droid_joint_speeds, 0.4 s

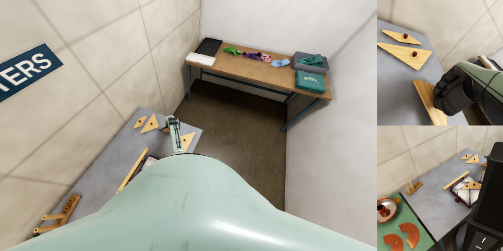R joints -11 17 68 6 -48 -10, 671 155 881, 0 0 -100, 95 32 0, 7, tips 20 41 148, 31 66 150, 8 69 150, -13 51 68. Torso joints 842. Base. Camera 100 -1 1808, 54 -1 -84, -1 -100 0

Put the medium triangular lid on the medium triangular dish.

[-0.11, -0.22, 0.66, 0.02, -0.45, -0.04, 1.00, 0.000, 0.000, 0.000, 0.000, 0.000, 0.000, 0.000, 0.000, 0.000, 0.000, 0.000, 0.000, 0.000, 0.000, 0.000, 0.000]
